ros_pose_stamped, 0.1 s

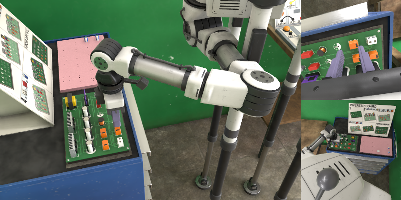R 483 282 1034, 0 0 -100, -32 95 0, 32. Base. Camera 308 914 1732, 8 -71 -70, -100 -10 -2
pose: {position: {x: 0.4831, y: 0.2816, z: 1.0340}, orientation: {x: -0.163, y: 0.987, z: 0.002, w: 0.001}}
gripper: {position: 0.0319}
base: {forward: 0.0000, left: 0.0000, turn_left: 0.000}

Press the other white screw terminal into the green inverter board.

pose: {position: {x: 0.4963, y: 0.2444, z: 1.0340}, orientation: {x: -0.163, y: 0.987, z: 0.001, w: 0.001}}
base: {forward: -0.0001, left: 0.0001, turn_left: 0.000}
